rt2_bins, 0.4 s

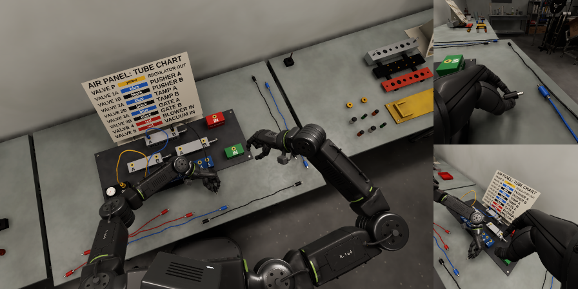R 431 -221 379, -25 35 -90, 82 58 0, 14, tips 12 21 105, 13 58 105, 5 37 62, -8 34 56, -18 33 50. L 400 -91 30, -61 -24 -75, -34 94 -3, 3, tips 14 -28 103, 14 -51 105, 6 -37 53, -8 -35 48, -18 -35 43. Base. Camera 160 -85 1220, 35 -3 -94, -9 -100 -1

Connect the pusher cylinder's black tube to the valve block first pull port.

0 128 128 128 128 128 128 209 128 128 128 128 128 128 128 128 128 128 128 128 128 128 128 140 167 152 157 57 136 255 128 126 127 128 130 127 128 128 128 128 127 127 128 128 128 128 128 128
